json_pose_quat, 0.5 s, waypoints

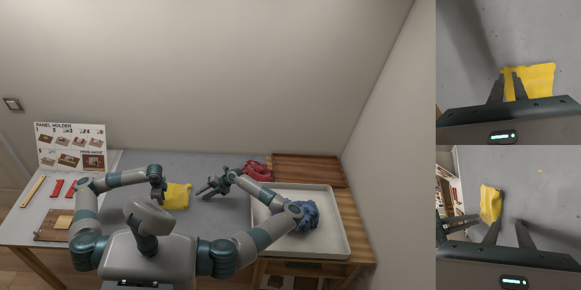R 569 -110 35, -1 71 -71, -7 -71 -70, 40. L 515 98 41, 6 0 -100, 100 -5 6, 22. Base. Camera -354 -232 1349, 71 2 -70, 5 -100 2
{"right": {"position": [0.569, -0.110, 0.035], "rotation": [0.382, -0.924, 0.030, 0.017], "gripper": 0.040}, "left": {"position": [0.515, 0.098, 0.041], "rotation": [0.021, 0.723, 0.690, 0.022], "gripper": 0.022}, "base": [0.000, 0.000, 0.000]}

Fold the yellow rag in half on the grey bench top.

{"left": {"position": [0.516, 0.096, 0.050], "rotation": [0.022, 0.724, 0.689, 0.023]}}
